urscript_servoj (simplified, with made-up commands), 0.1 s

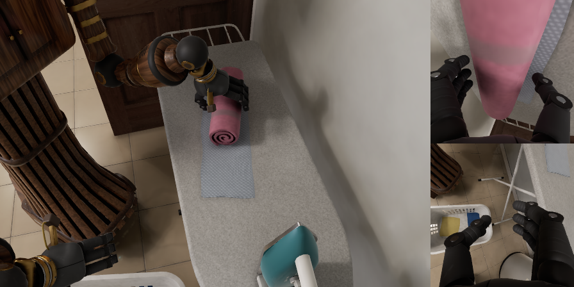R joints 20 25 98 69 -108 -19, 530 -232 952, 1 64 -77, 77 48 41, 35, tips 0 -28 145, 23 26 147, 0 26 147, -23 26 147. L joints 16 -7 112 -29 -113 14, 536 281 938, 21 33 -92, -85 -41 -34, 103, tips 0 61 146, 23 -60 147, 0 -60 147, -23 -60 147. Torso joints 785. Camera 885 -338 1719, -31 50 -81, 85 53 0
right: servoj([0.3471, 0.4343, 1.7031, 1.1979, -1.8777, -0.3354])
right: rq_move(183)
right: set_thumb([0.000, -0.028, 0.145])
right: set_index([0.023, 0.026, 0.147])
right: set_middle([0.000, 0.026, 0.147])
right: set_ring([-0.023, 0.026, 0.147])
left: servoj([0.2879, -0.1239, 1.9551, -0.5008, -1.9771, 0.2478])
left: rq_move(46)
left: set_thumb([0.000, 0.061, 0.146])
left: set_index([0.023, -0.060, 0.147])
left: set_middle([0.000, -0.060, 0.147])
left: set_ring([-0.023, -0.060, 0.147])
set_torso([0.785])

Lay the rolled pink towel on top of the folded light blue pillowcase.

right: servoj([0.3465, 0.4347, 1.7041, 1.1984, -1.8775, -0.3350])
left: servoj([0.2764, -0.1223, 2.0495, -0.5034, -1.9795, 0.2040])
left: rq_move(32)
left: set_thumb([0.000, 0.065, 0.146])
left: set_index([0.023, -0.063, 0.147])
left: set_middle([0.000, -0.064, 0.147])
left: set_ring([-0.023, -0.063, 0.147])
